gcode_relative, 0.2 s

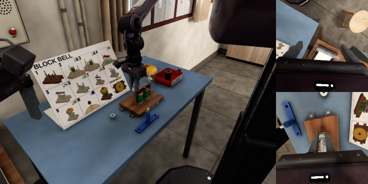R 403 -89 942, 0 0 -100, 88 -48 0, 19. L 450 441 1158, 0 0 -100, 0 100 0, 110. Base. Camera 180 572 1382, 25 -79 -56, -96 -29 0

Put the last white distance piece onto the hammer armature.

T1 G91 G1 X0.0 Y0.0 Z0.0 A0.0 B0.0 C0.0 S33.6
